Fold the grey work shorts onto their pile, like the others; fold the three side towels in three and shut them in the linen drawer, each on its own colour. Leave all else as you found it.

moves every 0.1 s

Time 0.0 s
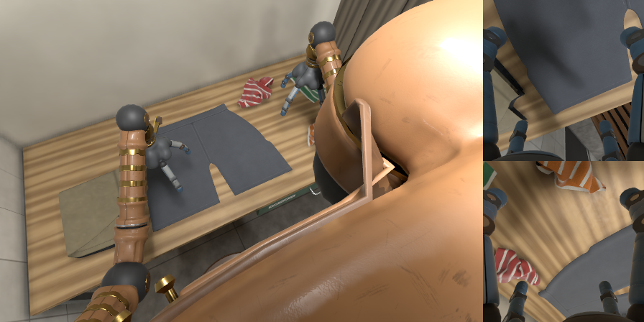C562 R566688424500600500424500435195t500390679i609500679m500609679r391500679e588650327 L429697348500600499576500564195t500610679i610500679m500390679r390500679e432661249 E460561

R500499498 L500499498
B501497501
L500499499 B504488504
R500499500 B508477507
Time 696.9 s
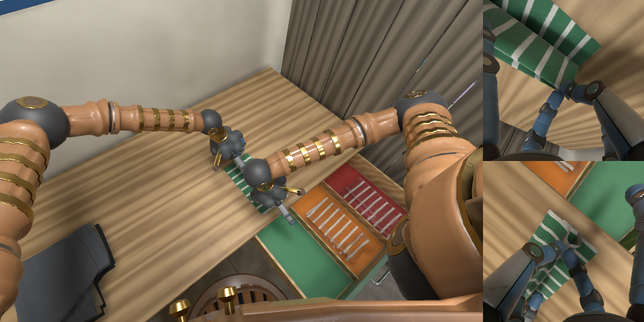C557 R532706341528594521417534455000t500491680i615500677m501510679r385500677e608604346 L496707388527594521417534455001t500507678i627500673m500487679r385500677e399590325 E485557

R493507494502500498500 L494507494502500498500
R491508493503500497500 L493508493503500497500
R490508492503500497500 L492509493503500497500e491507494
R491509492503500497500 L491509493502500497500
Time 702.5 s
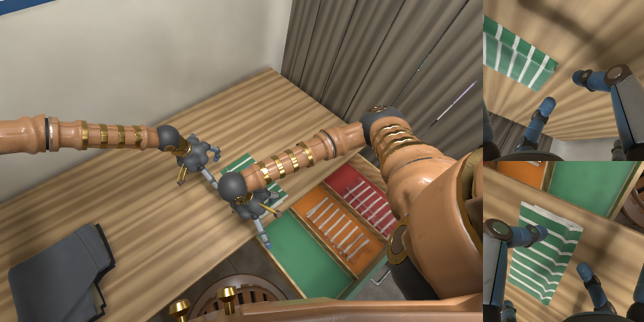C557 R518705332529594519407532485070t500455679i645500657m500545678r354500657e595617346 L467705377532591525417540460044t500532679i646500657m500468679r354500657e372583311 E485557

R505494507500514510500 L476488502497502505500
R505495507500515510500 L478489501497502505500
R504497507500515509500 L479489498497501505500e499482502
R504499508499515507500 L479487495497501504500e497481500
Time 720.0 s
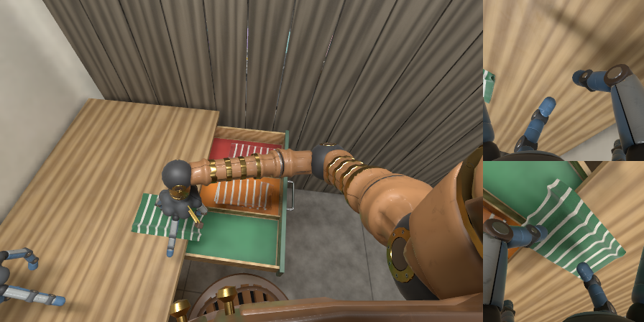C557 R449705325483599502402483512070t500455679i646500657m500545679r354500657e564641337 L349685268502599514463514408044t500532679i646500657m500468679r354500657e338530199 E485557

Re499519481
Re498522477
Re497521476
Re496520476
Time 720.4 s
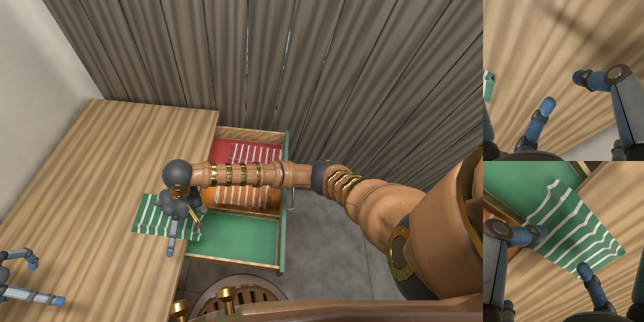C557 R449704325483599501402483512070t500455679i646500657m500545679r354500657e564650328 L349685268502599514463514408044t500532679i646500657m500468679r354500657e338530199 E485557

Re495519476
Re494518476
Re493517475
Re492516475
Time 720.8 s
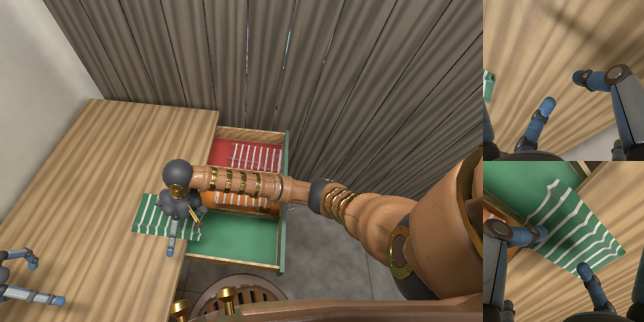C557 R449704325483599501402483512070t500455679i646500657m500545679r354500657e563658316 L349685269502599514463514408044t500532679i646500657m500468679r354500657e338530199 E485557

Re492514476
Re491513476
Re490512476
Re490511477
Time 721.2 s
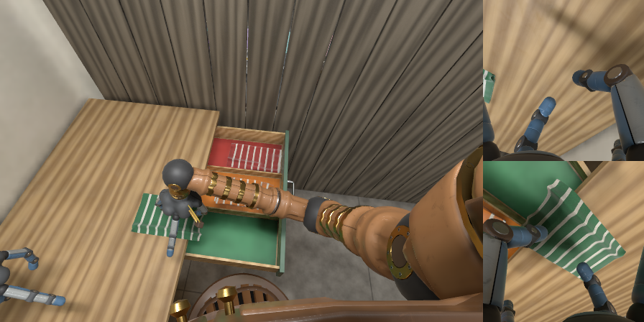C557 R449705325483599501402483512070t500455679i646500657m500545679r354500657e560665305 L349685269502599514463514408044t500532679i646500657m500468679r354500657e338531199 E485557

Re490510478
Re489509478
Re489508479
Re490507481
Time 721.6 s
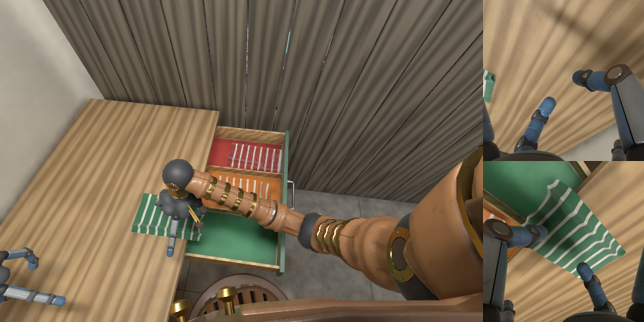C557 R449705325483599501402483512070t500455679i646500657m500545679r354500657e555669294 L349685269502599514463514408044t500532679i646500657m500468679r354500657e338530199 E485557

Re490505483
Re490504485
Re491504486
Re492503487
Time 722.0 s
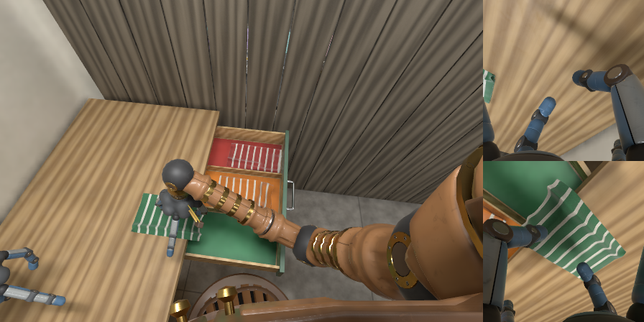C557 R449705325483599501402483512070t500455679i646500657m500545679r354500657e552671286 L349685269502599514463514408044t500532679i646500657m500468679r354500657e338530199 E485557

Re492502489
Re493502490
Re493502491
Re494501492
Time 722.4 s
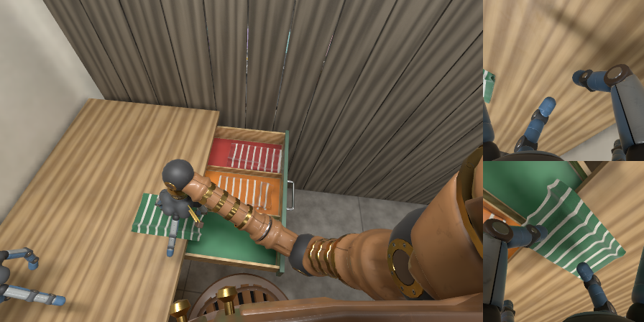C557 R449705325483599501402483512070t500455679i646500657m500545679r354500657e549673281 L349685269502599514463514408044t500532679i646500657m500468679r354500657e338530199 E485557

Re494501494
hold
Re495500495
hold
